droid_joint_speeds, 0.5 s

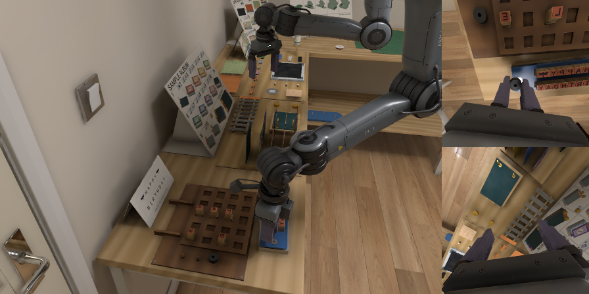R joints -15 4 -1 116 15 -102 32, 340 -272 210, 0 0 -100, 71 71 0, 94. L joints -19 -12 31 100 -1 -77 133, 248 378 68, 0 0 -100, -26 -96 0, 24. Torso joints 772. Base. Camera 238 953 735, 18 -79 -58, -98 -20 -2

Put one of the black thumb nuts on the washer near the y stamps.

[0.00, 0.00, 0.00, 0.00, 0.00, 0.00, 0.00, 0.00, -0.04, -0.02, -0.02, -0.04, 0.02, 0.09, -0.01, 1.00, 0.000, 0.000, 0.000, 0.000]
